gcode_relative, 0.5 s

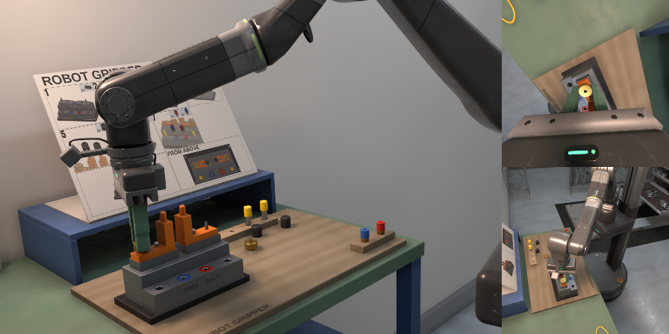R 611 378 983, 0 0 -100, 82 -58 0, 24. Base. Camera -28 998 1308, 55 -80 -25, -83 -55 -6

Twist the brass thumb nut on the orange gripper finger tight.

G91 G1 X0.2 Y-0.3 Z-0.1 A0.0 B0.0 C-0.2 S39.3
